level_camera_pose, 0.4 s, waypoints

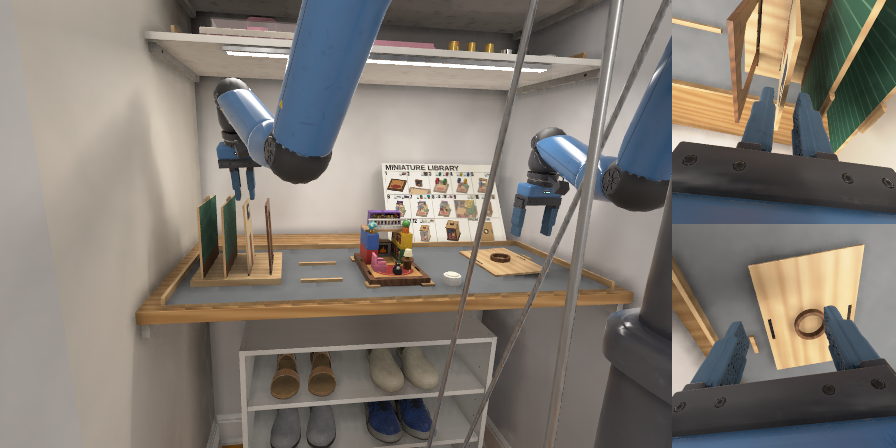R 514 208 896, -1 100 8, -99 0 -15, 76. L -217 122 851, 2 97 26, -99 6 -14, 22. Base. Camera 328, 1 22 98, 100 -2 0
R628552474499600508401500485076 L446531463502597526401506486022 B500500500

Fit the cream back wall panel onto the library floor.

R628552474499600508401500485075 L446537464502597526401506486020
